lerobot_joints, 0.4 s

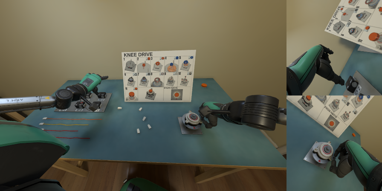R joints 118 54 -120 129 55 -55 72, 447 -111 66, -2 -1 -100, 96 29 -2, 4, tips 17 32 106, 19 58 106, 7 43 70, -10 40 62, -21 39 56. L joints 55 114 -76 134 -31 -34 102, 459 435 132, 63 32 -70, -77 24 -59, 69, tips 15 12 123, 15 -101 125, 7 -43 75, -10 -40 66, -21 -39 60. Torso joints 243. Base. Head 22 36. Camera 135 32 451, 67 30 -68, 37 -93 -5
{"right_j1.pos": 117.8, "right_j2.pos": 53.9, "right_j3.pos": -120.5, "right_j4.pos": 129.4, "right_j5.pos": 54.8, "right_j6.pos": -55.4, "right_j7.pos": 71.8, "right_grip.pos": 4, "right_thumb_x.pos": 16.6, "right_thumb_y.pos": 31.9, "right_thumb_z.pos": 106.0, "right_index_x.pos": 18.5, "right_index_y.pos": 58.0, "right_index_z.pos": 106.3, "right_middle_x.pos": 6.6, "right_middle_y.pos": 43.4, "right_middle_z.pos": 70.1, "right_ring_x.pos": -9.6, "right_ring_y.pos": 40.2, "right_ring_z.pos": 61.8, "right_little_x.pos": -21.2, "right_little_y.pos": 39.4, "right_little_z.pos": 56.3, "left_j1.pos": 54.8, "left_j2.pos": 113.8, "left_j3.pos": -76.0, "left_j4.pos": 134.1, "left_j5.pos": -31.0, "left_j6.pos": -33.6, "left_j7.pos": 101.8, "left_grip.pos": 72, "left_thumb_x.pos": 15.3, "left_thumb_y.pos": 12.1, "left_thumb_z.pos": 123.0, "left_index_x.pos": 15.0, "left_index_y.pos": -101.1, "left_index_z.pos": 125.1, "left_middle_x.pos": 6.6, "left_middle_y.pos": -43.3, "left_middle_z.pos": 74.6, "left_ring_x.pos": -9.7, "left_ring_y.pos": -40.1, "left_ring_z.pos": 66.2, "left_little_x.pos": -21.2, "left_little_y.pos": -39.4, "left_little_z.pos": 60.0, "t1.pos": 242.8, "forward.pos": 0.0, "left.pos": 0.0, "turn_left.pos": 0.0, "pan.pos": 22.0, "tilt.pos": 35.9}

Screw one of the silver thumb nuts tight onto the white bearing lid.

{"right_j1.pos": 112.1, "right_j2.pos": 35.4, "right_j3.pos": -112.9, "right_j4.pos": 122.6, "right_j5.pos": 61.7, "right_j6.pos": -91.9, "right_j7.pos": 124.2, "right_grip.pos": 0, "right_thumb_x.pos": 19.2, "right_thumb_y.pos": 47.6, "right_thumb_z.pos": 98.7, "right_index_x.pos": 21.2, "right_index_y.pos": 46.1, "right_index_z.pos": 100.3, "right_middle_x.pos": 6.6, "right_middle_y.pos": 43.5, "right_middle_z.pos": 65.7, "right_ring_x.pos": -9.5, "right_ring_y.pos": 41.2, "right_ring_z.pos": 57.4, "right_little_x.pos": -20.8, "right_little_y.pos": 39.9, "right_little_z.pos": 52.8, "left_j1.pos": 54.8, "left_j2.pos": 113.6, "left_j3.pos": -75.8, "left_j4.pos": 133.9, "left_j5.pos": -30.7, "left_j6.pos": -33.5, "left_j7.pos": 101.6, "left_grip.pos": 73, "left_thumb_x.pos": 15.2, "left_thumb_y.pos": 12.4, "left_thumb_z.pos": 123.4, "left_index_x.pos": 15.0, "left_index_y.pos": -105.2, "left_index_z.pos": 124.2, "left_middle_x.pos": 6.6, "left_middle_y.pos": -43.3, "left_middle_z.pos": 74.7, "left_ring_x.pos": -9.7, "left_ring_y.pos": -40.1, "left_ring_z.pos": 65.5, "left_little_x.pos": -21.0, "left_little_y.pos": -39.4, "left_little_z.pos": 60.0, "t1.pos": 242.3, "forward.pos": 0.1, "left.pos": 0.0, "turn_left.pos": 0.0, "pan.pos": 22.0, "tilt.pos": 35.9}
